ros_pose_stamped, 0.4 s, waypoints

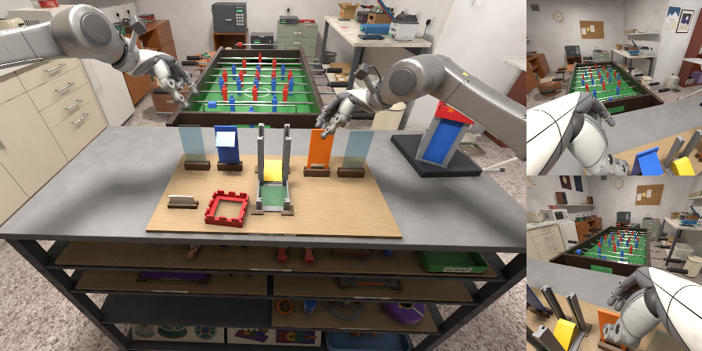R 731 -155 163, -1 55 -84, 100 -2 -3, 29, tips 15 28 134, 26 74 135, 7 74 135, -11 43 72. L 752 186 243, 1 -56 -83, -100 3 -3, 40, tips 12 -12 134, 16 -90 135, 7 -47 80, -11 -44 71. Camera 143 0 485, 78 0 -63, 0 -100 0
right_pose: {position: {x: 0.7309, y: -0.1552, z: 0.1634}, orientation: {x: -0.688, y: -0.667, z: -0.195, w: 0.210}}
right_gripper: {position: 0.0295}
right_thumb: {thumb_x: 0.0149, thumb_y: 0.0280, thumb_z: 0.1339}
right_index: {index_x: 0.0257, index_y: 0.0736, index_z: 0.1354}
right_middle: {middle_x: 0.0073, middle_y: 0.0737, middle_z: 0.1353}
right_ring: {ring_x: -0.0109, ring_y: 0.0434, ring_z: 0.0718}
left_pose: {position: {x: 0.7525, y: 0.1859, z: 0.2427}, orientation: {x: 0.665, y: -0.687, z: 0.213, w: 0.201}}
left_gripper: {position: 0.0404}
left_thumb: {thumb_x: 0.0123, thumb_y: -0.0118, thumb_z: 0.1337}
left_index: {index_x: 0.0165, index_y: -0.0895, index_z: 0.1353}
left_middle: {middle_x: 0.0070, middle_y: -0.0472, middle_z: 0.0805}
left_ring: {ring_x: -0.0109, ring_y: -0.0437, ring_z: 0.0713}

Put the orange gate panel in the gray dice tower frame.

right_pose: {position: {x: 0.7310, y: -0.1546, z: 0.1584}, orientation: {x: -0.688, y: -0.667, z: -0.195, w: 0.210}}
right_gripper: {position: 0.0170}
right_thumb: {thumb_x: 0.0164, thumb_y: 0.0365, thumb_z: 0.1344}
right_index: {index_x: 0.0262, index_y: 0.0671, index_z: 0.1349}
right_middle: {middle_x: 0.0068, middle_y: 0.0667, middle_z: 0.1343}
right_ring: {ring_x: -0.0109, ring_y: 0.0434, ring_z: 0.0719}
left_pose: {position: {x: 0.7523, y: 0.1861, z: 0.2428}, orientation: {x: 0.665, y: -0.687, z: 0.213, w: 0.201}}
left_gripper: {position: 0.0408}
left_thumb: {thumb_x: 0.0124, thumb_y: -0.0113, thumb_z: 0.1337}
left_index: {index_x: 0.0165, index_y: -0.0903, index_z: 0.1354}
left_middle: {middle_x: 0.0070, middle_y: -0.0472, middle_z: 0.0802}
left_ring: {ring_x: -0.0109, ring_y: -0.0437, ring_z: 0.0714}
